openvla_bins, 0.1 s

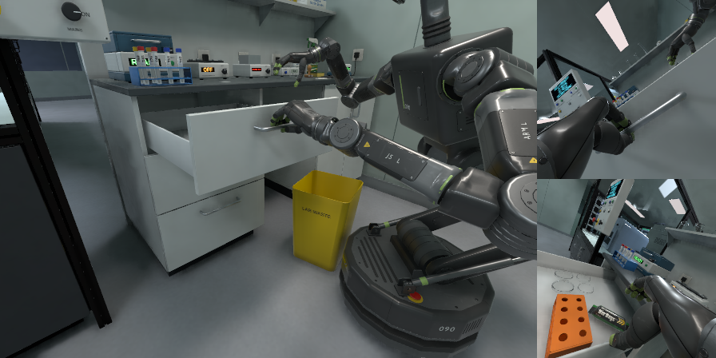R 74 -413 1017, -46 88 13, -87 -42 -26, 79, tips 15 0 124, 21 94 125, 4 94 125, -12 94 122, -28 95 106. L 42 -148 699, -56 21 80, 34 94 -1, 0, tips 15 -39 124, 21 -51 126, 5 -49 123, -13 -49 122, -28 -55 109. Camera 950, 1 -91 -42

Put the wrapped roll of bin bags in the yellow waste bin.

113 142 130 140 133 123 189 128 121 127 128 131 128 128 129 128 128 128 128 128 128 128 128 128 128 128 128 128 0 128 128 128 128 128 128 128 128 128 128 128 128 128 128 128
